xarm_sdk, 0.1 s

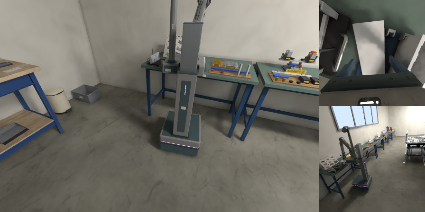R 391 -13 66, 15 6 -99, 33 -94 -1, 102. Base. Camera -1305 -38 569, 80 19 -57, 23 -97 0
arm.set_servo_cartesian([391.3, -13.0, 66.1, -179.6, -9.2, 19.4])
arm.set_gripper_position(790)
base.move(0.0, 0.0, 0.0)

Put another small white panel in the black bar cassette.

arm.set_servo_cartesian([393.1, -11.7, 52.1, -179.6, -9.2, 19.4])
